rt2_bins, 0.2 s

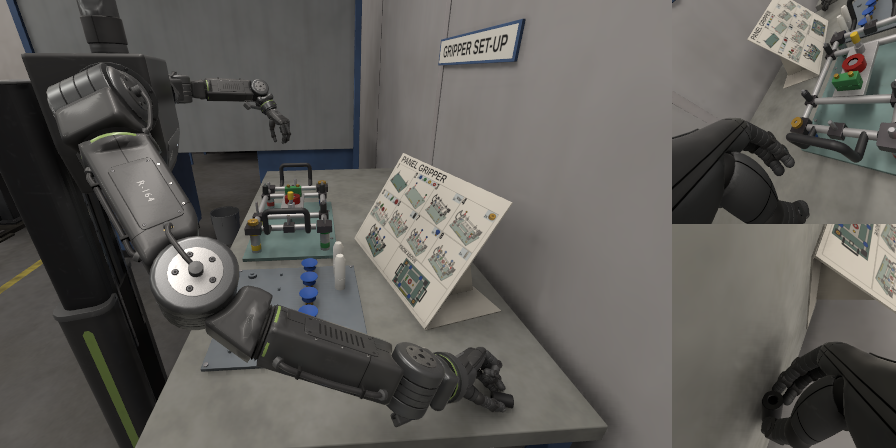R 586 -540 9, 69 -46 -57, 56 83 0, 21, tips 13 23 105, 20 57 105, 5 56 105, -9 33 56, -18 33 50. L 435 507 235, 0 0 -100, -64 77 0, 32, tips 12 -17 104, 20 -61 106, 5 -62 105, -8 -34 55, -18 -33 50. Base. Camera 239 -790 477, 28 86 -43, 95 -32 -1

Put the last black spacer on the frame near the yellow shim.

0 128 128 128 128 128 128 216 128 130 128 128 126 128 128 126 128 128 128 128 128 128 128 128 128 128 128 128 128 153 128 128 128 128 128 128 128 128 128 128 128 128 128 128 128 128 128 128
